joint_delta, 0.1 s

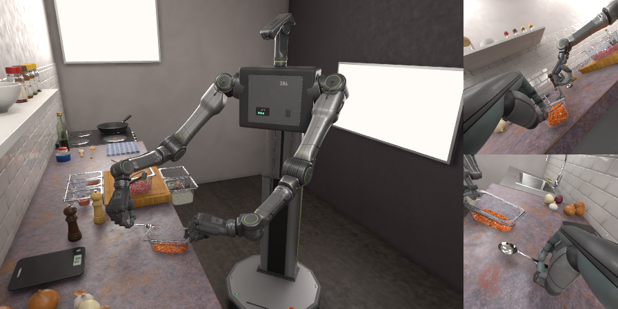R joints 24 33 68 58 -63 -23, 701 -430 30, -5 23 -97, 96 29 2, 0, tips 21 44 128, 23 63 130, 8 53 77, -12 51 68, -26 49 62. L joints 42 -7 36 88 -56 -99, 718 -144 63, 17 -69 -71, -24 67 -71, 0, tips 19 -45 148, 20 -65 149, 7 -53 74, -12 -51 67, -26 -50 60. Torso joints 942. Camera 1582 399 722, -87 -37 -32, -39 92 0

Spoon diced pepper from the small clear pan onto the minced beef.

R499491477499515479500t500503498i501496498m500500501r500500500l500500500 L500500500502500499500t501492498i502511496m500501501r500501500l501501500
